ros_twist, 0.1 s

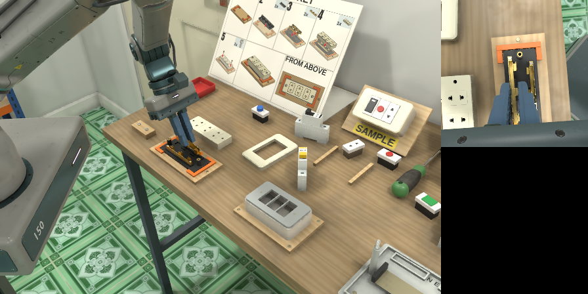R 381 249 58, 26 -26 -93, -71 -71 0, 9. Camera 551 -530 636, -10 79 -61, 99 5 -9

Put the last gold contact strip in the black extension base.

twist: {linear: {x: -0.017, y: 0.012, z: -0.015}, angular: {x: 0.00, y: 0.00, z: 0.00}}
gripper: {position: 0.006}
